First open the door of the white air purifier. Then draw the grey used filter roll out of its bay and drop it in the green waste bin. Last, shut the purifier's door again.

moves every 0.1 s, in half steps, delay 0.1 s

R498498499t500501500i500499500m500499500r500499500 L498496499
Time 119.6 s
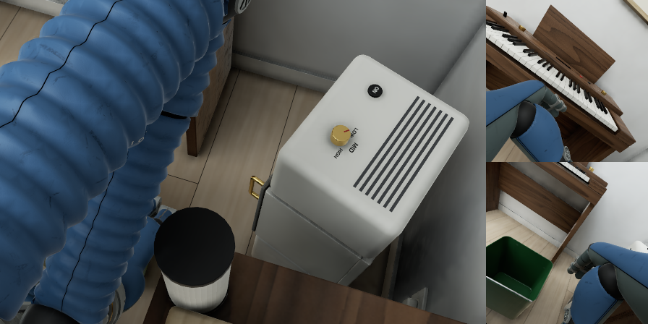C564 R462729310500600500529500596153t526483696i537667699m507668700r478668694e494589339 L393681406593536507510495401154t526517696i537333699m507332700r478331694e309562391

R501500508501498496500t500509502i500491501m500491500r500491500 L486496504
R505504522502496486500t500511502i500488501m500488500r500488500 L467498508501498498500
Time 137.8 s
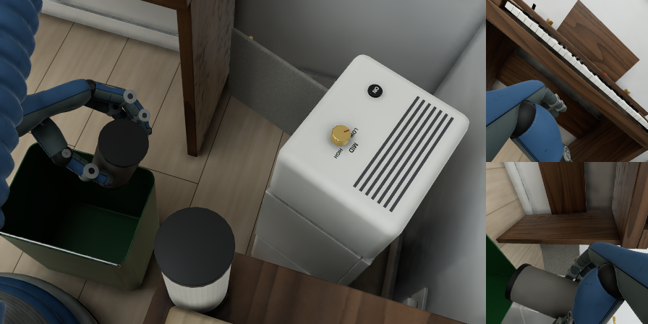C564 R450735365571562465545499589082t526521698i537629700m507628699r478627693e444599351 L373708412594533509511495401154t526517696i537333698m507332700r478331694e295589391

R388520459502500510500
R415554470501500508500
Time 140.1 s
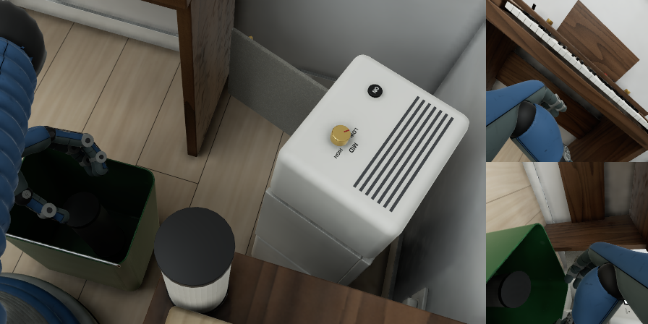C564 R427765358567567467545500589091t527516698i537634700m507633699r478632693e435633348 L373708412594533509511495401154t526517696i537333698m507332700r478331694e295588391

Rt500489500i500510500
Rm500505500
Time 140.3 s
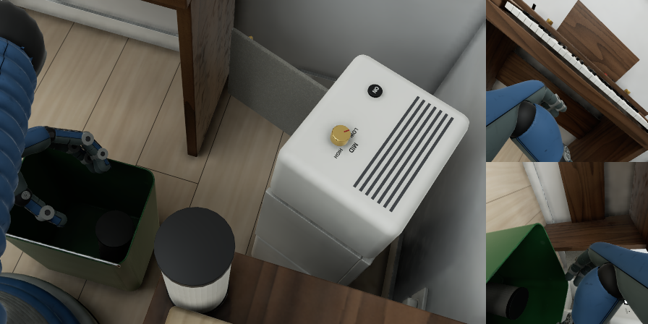C564 R427766358567567467545500589111t526507698i537644700m507643699r478643694e435633348 L373708412594533509511495401154t526517696i537333698m507332700r478331694e295589391

R501498498t500499500
hold
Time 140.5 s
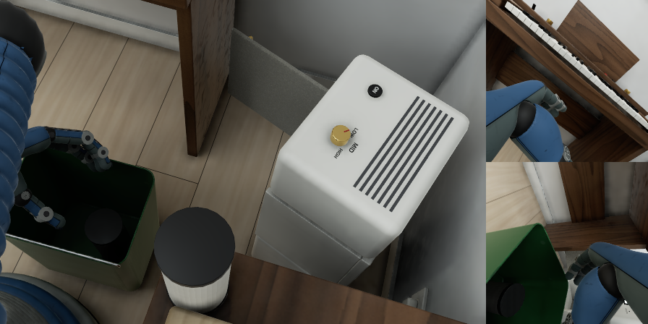C564 R427766358567567467545500589115t526504698i537646700m507645699r478646693e434633348 L373708412594533509511495401154t526517696i537333698m507332700r478331694e295589391

hold
R501474498t500508500i500493500m500495500r500495500
R501446498t500510500i500490500
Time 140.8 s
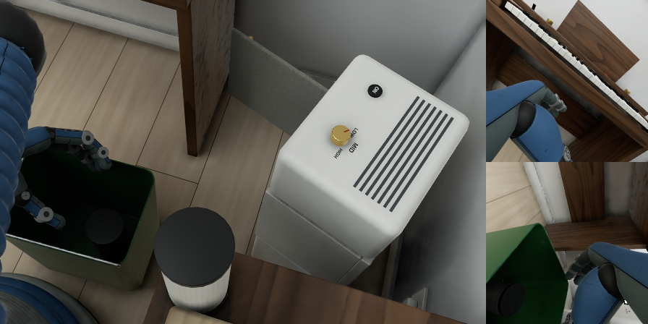C564 R427766358567567467545500589115t526504698i537646700m507645699r478646693e435633348 L373708412594533509511495401154t526517696i537333698m507332700r478331694e295589391

R503408500t500504500m500495500r500495500
R509382502499500502500t500506500i500494500m500492500r500492500
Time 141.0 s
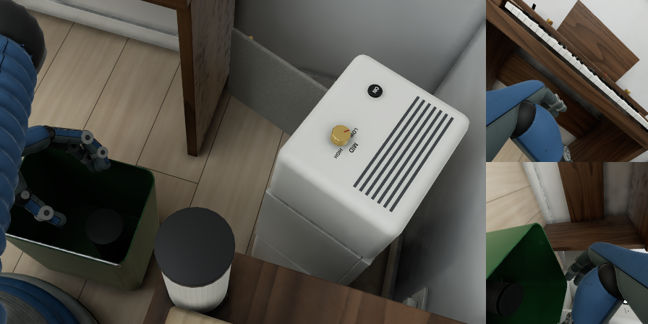C564 R428763358567567467545500590105t527510698i537640700m507642699r478642693e435631349 L373708412594533509511495401154t526517696i537333698m507332700r478331694e295589391

R532376515499496502500t500510500i500489500m500488500r500488500
R560384528499492504500i500489500m500488500r500488500e577388511
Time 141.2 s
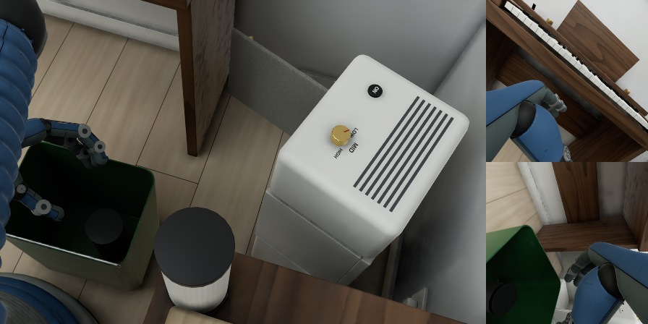C564 R428755358566568468544499590100t526511698i537636700m507639699r478639693e437624350 L373708412594533509511495401154t526517696i537333698m507332700r478331694e295589391

R593414543499486504500t500510500i500488500m500488500r500488500e600400504
R613444552499482507500t500509500i500488500m500488500r500488500
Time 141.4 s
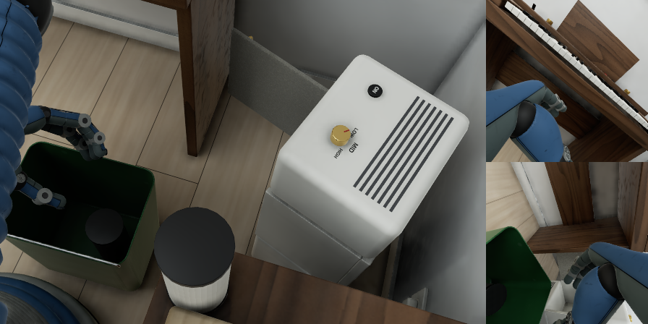C564 R431745360566569470542500591083t527519698i537628700m507630700r478630693e442614351 L373708412594533509511495401154t526517696i537333698m507332700r478331694e295589391

R626464558499480507500t500509500i500487500m500488500r500488500
R630476561499478510500t500509500i500487500m500488500r500488500
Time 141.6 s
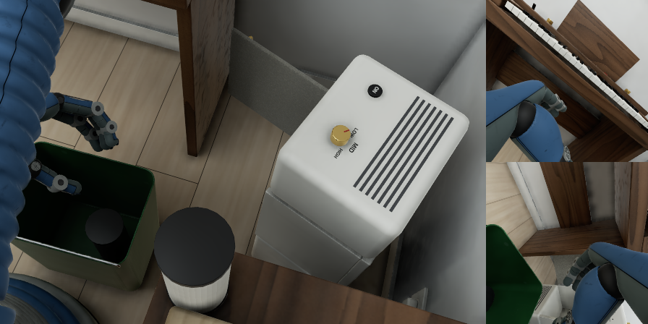C564 R439740364566570473537501593072t527524698i537621700m507623699r478623694e451606351 L373708412594533509511495401154t526517696i537333698m507332700r478331694e295588391

R630478561499478510500t500510500i500487500m500488500r500488500
R631478559502478510500t500510500i500486500m500488500r500488500
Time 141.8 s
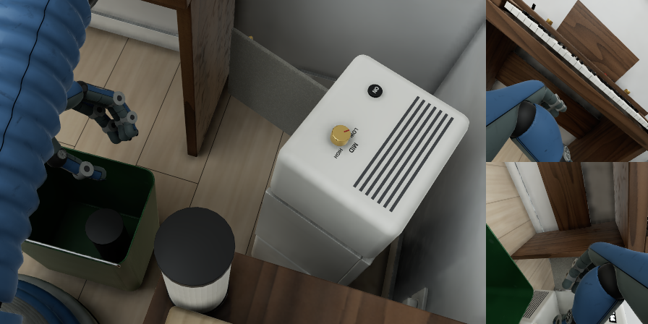C564 R449738369566572477531502595058t527530698i537612700m507615700r478616694e460600350 L373708412594533509511495401154t526517696i537333698m507332700r478331694e295589391

R631478559502476510500t500511500i500487500m500488500r500488500e618440461
R631478559504476511500t500511500i500493500m500488500r500489500
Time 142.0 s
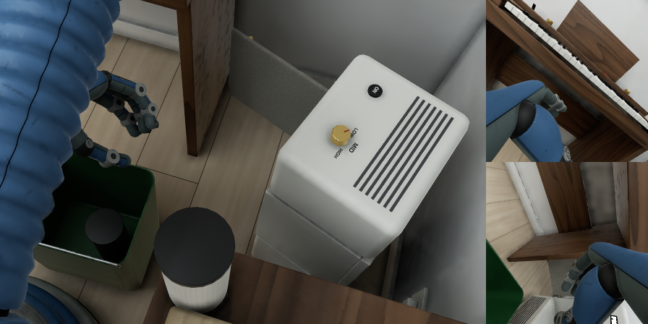C564 R460737375565573481525503597044t527536698i537604700m507608700r478608694e469594348 L373708412594533509511495401154t526517696i537333698m507332700r478331694e295589391

R632478561504476511500t500512500i500496500m500495500r500495500
R632478561504478511500t500512500m500496500r500496500
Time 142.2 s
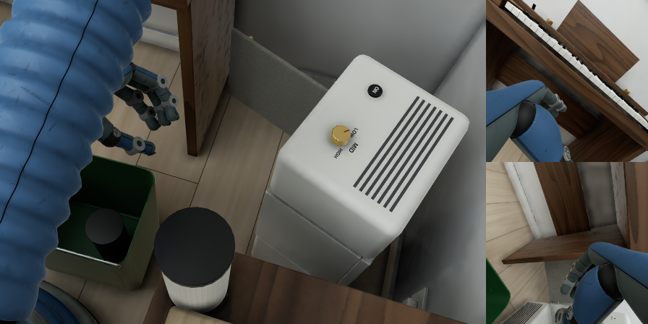C564 R470736380564575485518504598030t527542698i537597700m507600700r478601694e478589345 L373708412594533509511495401154t526517696i537333698m507332700r478331694e295589391

R632478561504478511500t500506498i500495498m500498499e610456439
R632478561504478511500t500503500i500499500m500498500e613466433
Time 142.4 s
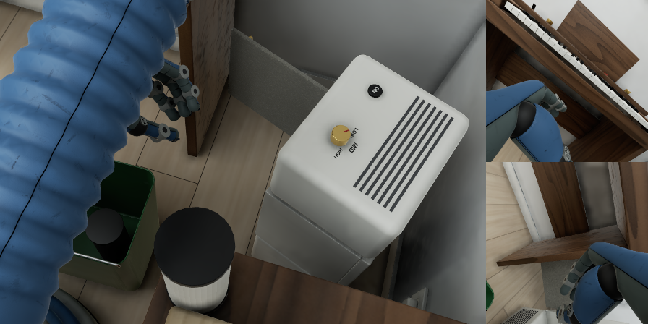C564 R480734385563577490512504599021t527550698i537596700m507598700r478598694e487584340 L373708412594533509511495401154t526517696i537333698m507332700r478331694e295589391

R632478561504476511500t500501500
R632478561505476512500i500502501
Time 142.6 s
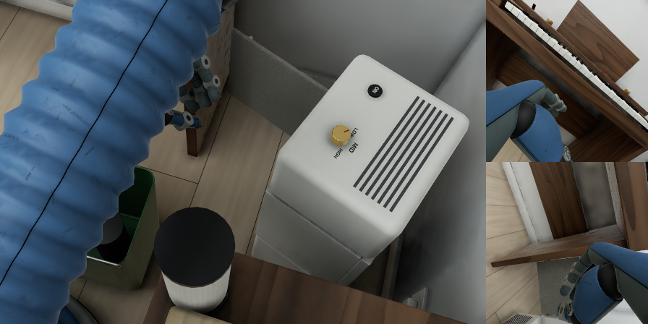C564 R491733390561579494505504600016t527552697i537594699m507596699r478597694e496581335 L373708412594533509511495401154t526517696i537333698m507332700r478331694e295589391

R632478561505476512500
R632478561505476512500e595496426
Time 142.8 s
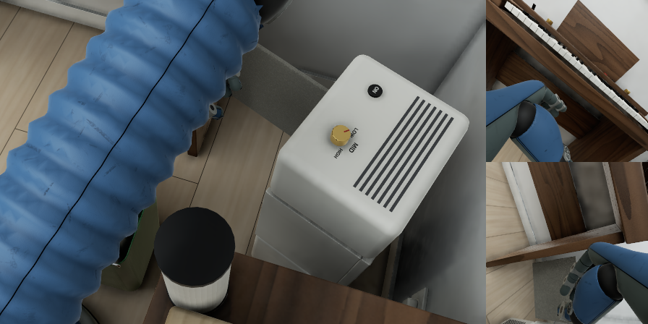C564 R501732396559581498498504600017t527553698i537595700m507596700r478597694e504578330 L373708412594533509511495401154t526517696i537333698m507332700r478331694e295589391

R633478564504476511500e587506429
R631480565504478511500
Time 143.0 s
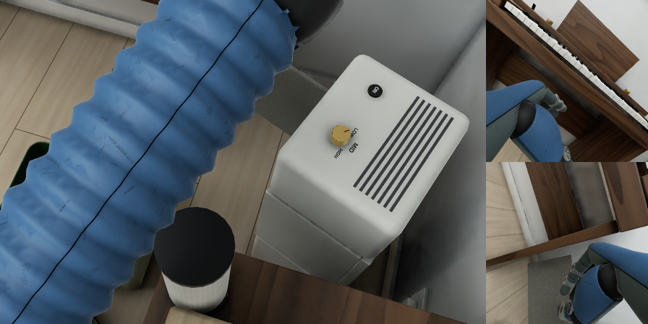C564 R511731401556583502492503600016t527553698i537595700m507596700r478597694e511576324 L373708412594533509511495401154t526517696i537333698m507332700r478331694e295589391

R629482571505482510500
R624484580506484508500
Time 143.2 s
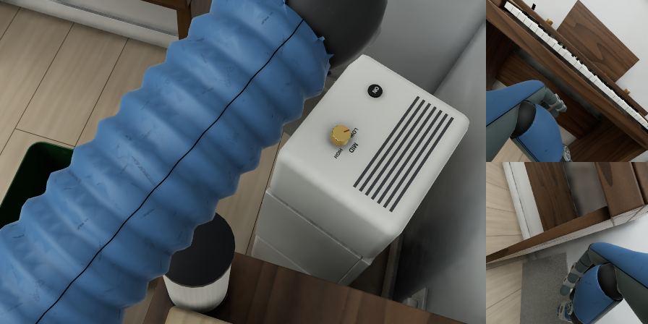C564 R521730406553585505485503599016t527553698i537595700m507596700r478597694e517576318 L373708412594533509511495401154t526517696i537333698m507332700r478331694e295589391

R616486589506490505500
R610492597505492504500
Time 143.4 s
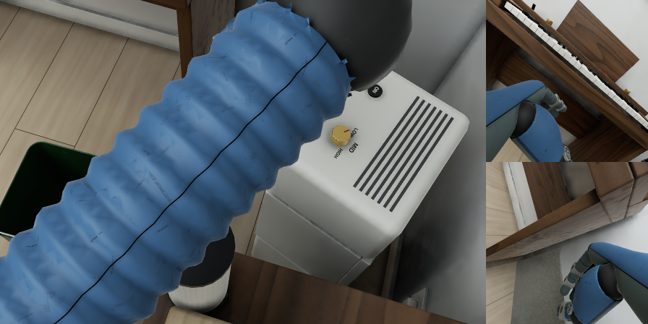C564 R531729413550586508480502598016t527553698i537595700m507596700r478597694e521578315 L373708412594533509511495401154t526517696i537333698m507332700r478331694e295589391

R602498603
R595506605
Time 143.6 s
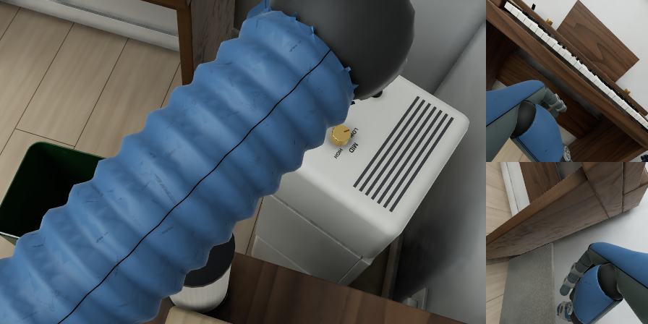C564 R540729420549587509478502597016t527553698i537595700m507596700r478597694e521580316 L373708412594533509511495401154t526517696i537333698m507332700r478331694e295588391

R584530598
R571560587
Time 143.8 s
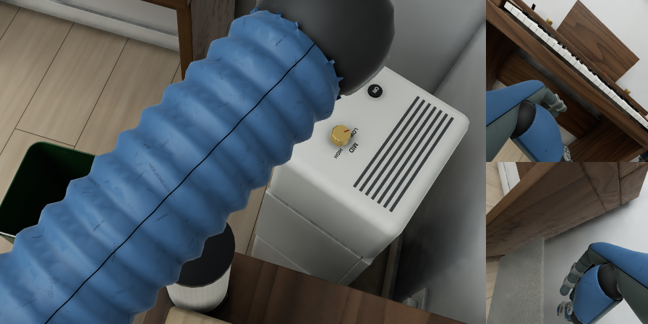C564 R548729428547588509477502597016t527553698i537595700m507596700r478597694e518585320 L374708412594533509511495401154t526517696i537333698m507332700r478331694e295588391

R547594562
R526616538
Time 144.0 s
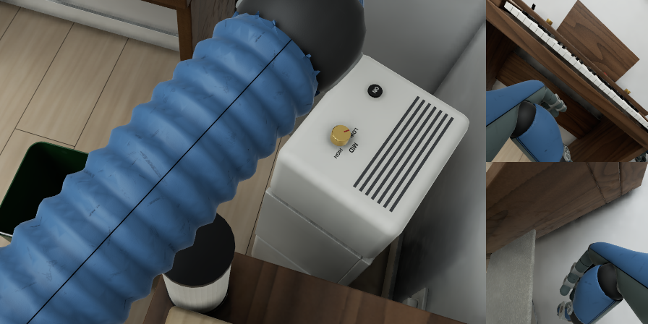C564 R555733436547588509477502597016t527553698i537595700m507596700r478597694e515593325 L374708412594533509511495401154t526517696i537333698m507332700r478331694e295588391

R510612519
R502592507
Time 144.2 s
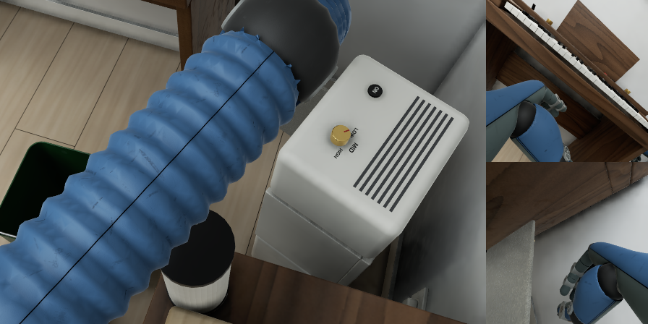C564 R558741440547588509477503597016t527553698i537596700m507596700r478597694e513604328 L373708412594533509511495401154t526517696i537333698m507332700r478331694e295588391

R500556503
hold
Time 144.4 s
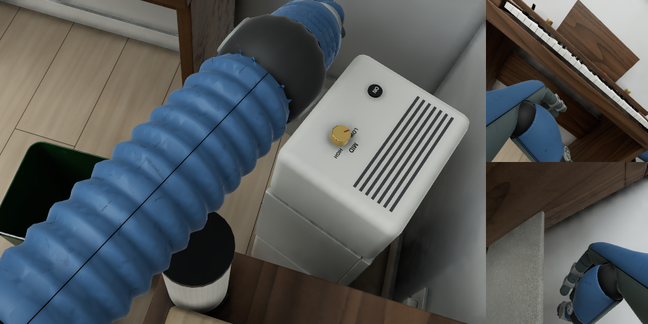C564 R559750441548587509477502597016t527553698i537596700m507596700r478597694e512614328 L373708412594533509511495401154t526517696i537333698m507332700r478331694e295588391

hold
hold
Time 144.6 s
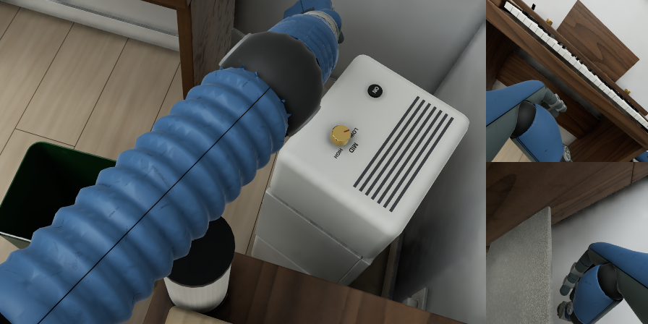C564 R559754441548587510477501597016t527553698i537596700m507596700r478597694e513618327 L373708412594533509511495401154t526517696i537333698m507332700r478331694e295588391

hold
hold
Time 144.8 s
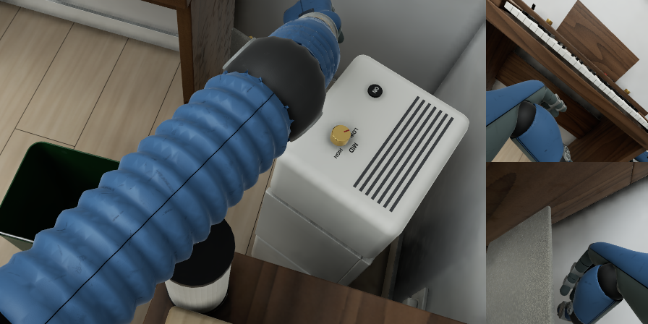C564 R559754441549587511477500597016t527553698i537596700m507596700r478597694e513619327 L373708412594533509511495401154t526517696i537333698m507332700r478331694e295588391

hold
R498496499
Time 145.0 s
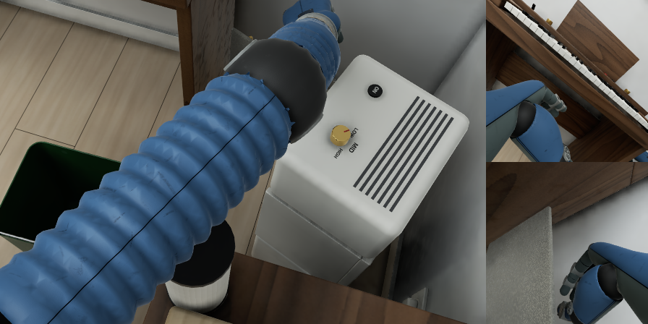C564 R559754441548587511477500597016t527553698i537596700m507596700r478597694e514619326 L373708412594533509511495401154t526517696i537333698m507332700r478331694e295589391

R497494500
hold
hold
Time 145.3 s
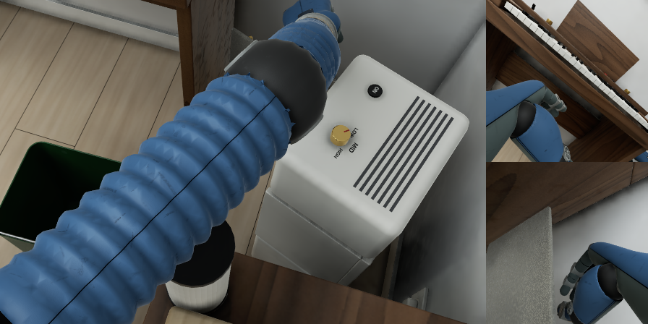C564 R559754442548587512477500597016t527553698i537596700m507596700r478597694e514619326 L373708412594533509511495401154t526517696i537333698m507332700r478331694e295589391

hold
hold
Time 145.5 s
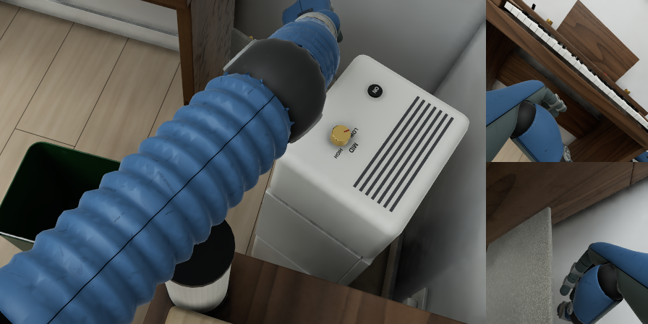C564 R559754442548587512477500597016t527553698i537596700m507596700r478597694e513619327 L373708412594533509511495401154t526517696i537333698m507332700r478331694e295589391

R478496489501502498500
R456496481500504497500e492484506
R425496470501506496500e491468511
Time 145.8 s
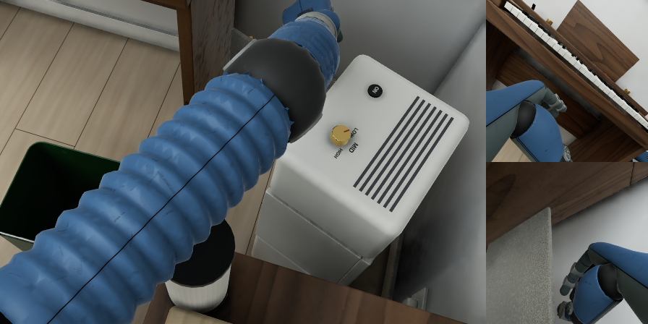C564 R559754442548587512477500597016t527553698i537596700m507596700r478597694e514619327 L373708412594533509511495401154t526517696i537333698m507332700r478331694e295589391

R409496462500508494500e487462512
R401498447500510494500e476454522
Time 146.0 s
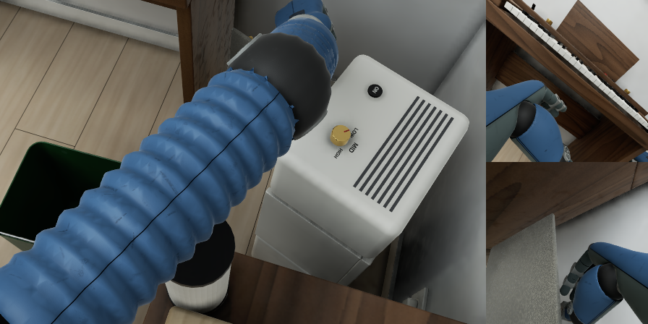C564 R553753440549586512478499598016t527553698i537596700m507596700r478597694e514615326 L373708412594533509511495401154t526517696i537333698m507332700r478331694e295589391

R401502434498516493500e468458528
R411504419499522489500
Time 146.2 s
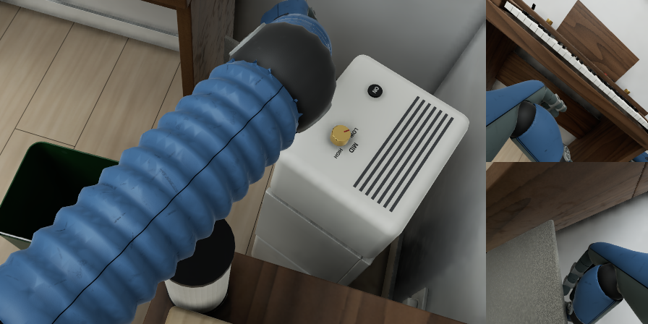C564 R546753437551585511481499598016t526553698i537596700m507596700r478597694e515611326 L373708412594533509511495401154t526517696i537333698m507332700r478331694e295589391

R423506408497526485500t500501500
R440506398497530482500
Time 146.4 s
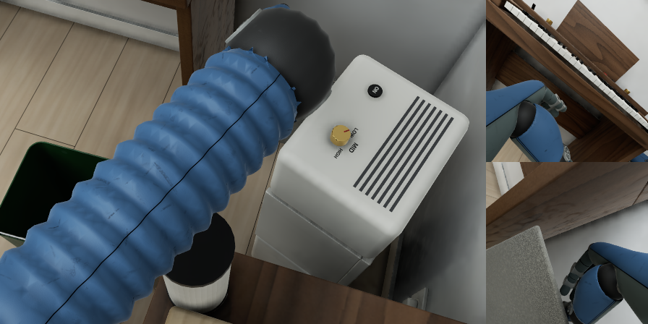C564 R538753432554584510486498599016t527553698i537596700m507596700r478597694e513607327 L373708412594533509511495401154t526517696i537333698m507332700r478331694e295589391

R455508393496532480500
R470512393493534481500e448504537
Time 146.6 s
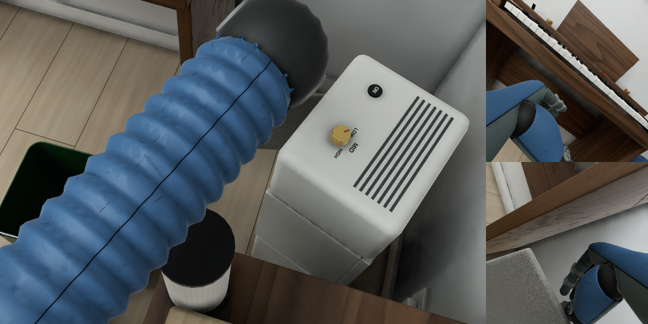C564 R532753424558581506493497600015t527554698i537596700m507596700r478597694e511605329 L373708412594533509511495401154t526517696i537333698m507332700r478331694e295589391

R481512399491534479500t500499500e450516534
R493512410491532479500
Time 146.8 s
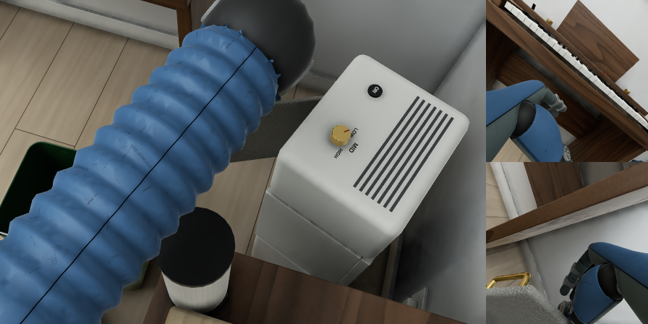C564 R530754415562578501502497600015t527554698i537596700m507596700r478597694e508604331 L373708412594533509511495401154t526517696i537333698m507332700r478331694e295589391

R500512421491532479500
R506514429493530481500
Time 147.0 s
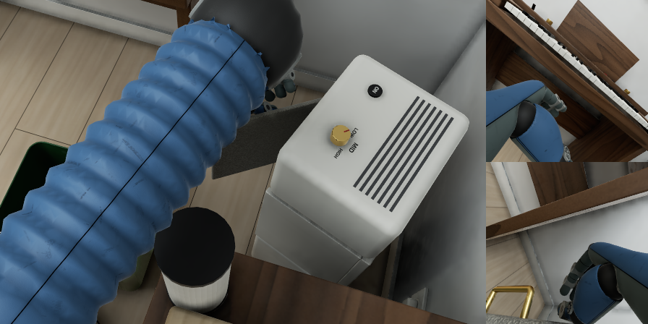C564 R529755407566575494511498599016t527554698i537596700m507596700r478597694e505605333 L373708412594533509511495401154t526517696i537333698m507332700r478331694e295589391

R508512438493530481500
R509512450493528484500
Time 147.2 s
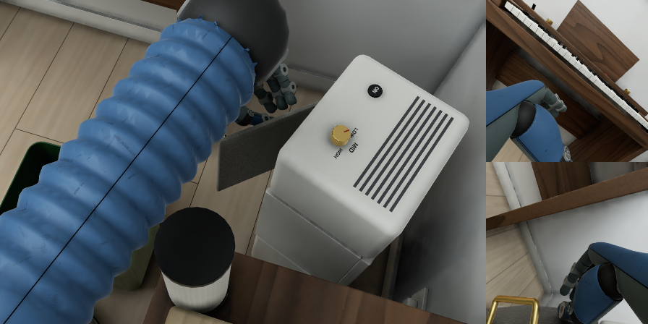C564 R529756401569572488519499598016t527554698i537596700m507596700r478597694e502607335 L373708412594533509511495401154t526517696i537333698m507332700r478331694e295589391

R508510460493526486500
R508510470495524488500
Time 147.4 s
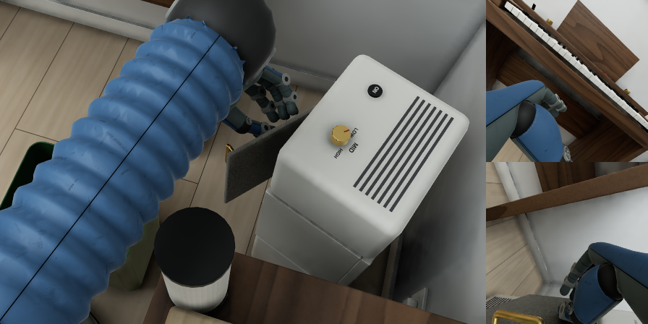C564 R530757396571568481526499596016t527554698i537596700m507596700r478597694e499609337 L373708412594533509511495401154t526517696i537333698m507332700r478331694e295589391

R508508475495522488500
R508508478495522488500
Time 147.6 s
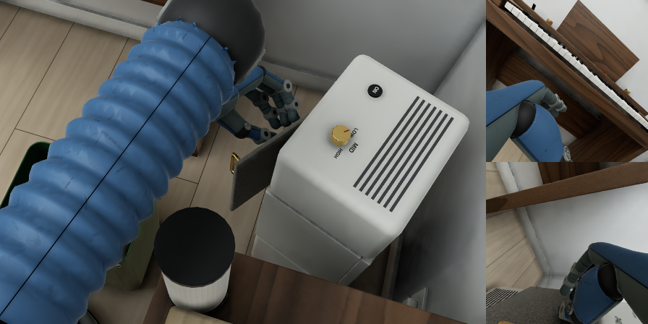C564 R531758393571566475533500594016t527554698i537596700m507596700r478597694e497612338 L373708412594533509511495401154t526517696i537333698m507332700r478331694e295589391

R508508478495520490500
R507506482497518492500
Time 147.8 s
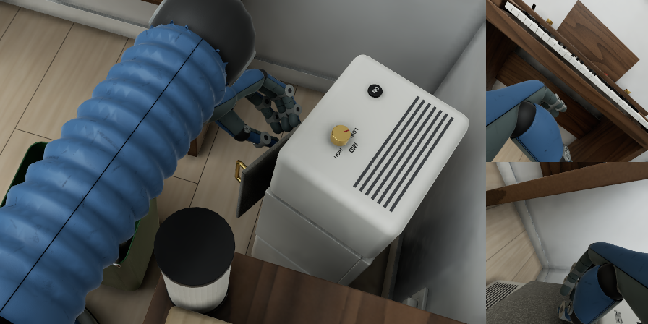C564 R531759391571563470539500592016t527554698i537596700m507596700r478597694e495615339 L373708412594533509511495401154t526517696i537333698m507332700r478331694e295589391

R506506484498516493500
R503502490
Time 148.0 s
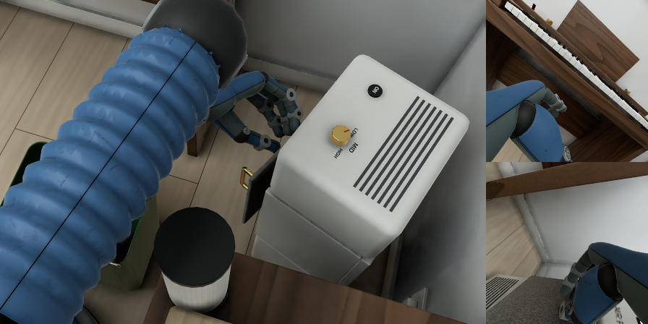C564 R532759389571561465544500590016t527554698i537596700m507596700r478597694e493617340 L373708412594533509511495401154t526517696i537333698m507332700r478331694e295589391

hold
hold
